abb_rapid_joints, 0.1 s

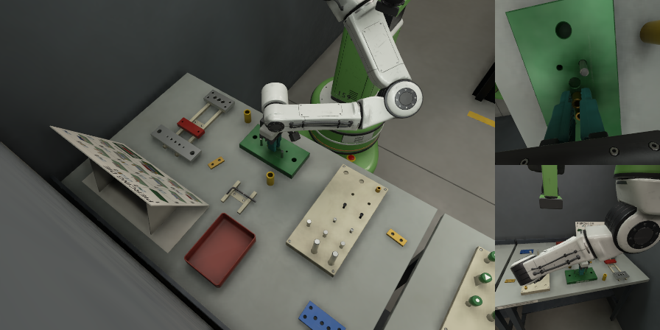R joints -77 58 113 123 -51 -91 37, 608 7 43, 0 0 -100, 100 0 0, 13. Torso joints 534. Base. Camera 1155 396 993, -38 -37 -85, -62 79 -6
MoveAbsJ [-76.7,57.8,112.6,122.8,-51.2,-90.7,37.4], vmax, fine, tool0;
g_MoveTo 12.8;
Set_torso [534.4];
Set_base [0.0,0.0,0.0];

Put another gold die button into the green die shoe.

MoveAbsJ [-76.8,57.7,113.0,122.7,-50.9,-90.4,37.4], vmax, fine, tool0;
g_MoveTo 22.8;
Set_base [0.2,0.2,0.0];
